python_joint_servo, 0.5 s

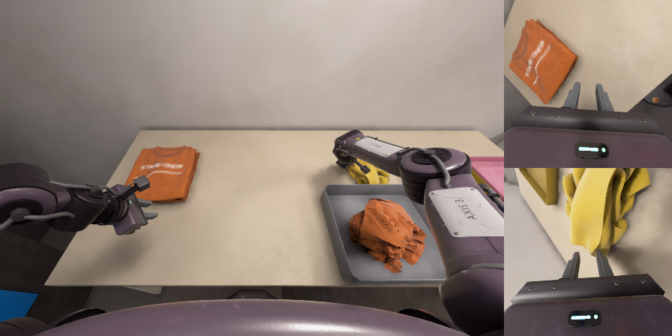R joints 78 27 -121 39 -45 -27 75, 702 -476 75, 43 -61 -66, -38 55 -75, 31. L joints 105 98 -108 143 -68 -18 73, 373 297 218, 42 -7 -90, -78 -54 -32, 29. Torso joints 788. Base. Head 0 50. Camera 133 1 699, 64 0 -77, 0 -100 0
right.servo_j([1.358, 0.474, -2.116, 0.673, -0.778, -0.469, 1.308])
right.gripper.move(0.031)
left.servo_j([1.828, 1.709, -1.890, 2.496, -1.180, -0.322, 1.276])
left.gripper.move(0.029)
torso.move(0.788)
base.move(0.000, 0.000, 0.000)
head.move(0.001, 0.874)

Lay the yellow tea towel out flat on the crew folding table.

right.servo_j([1.359, 0.475, -2.116, 0.668, -0.776, -0.465, 1.303])
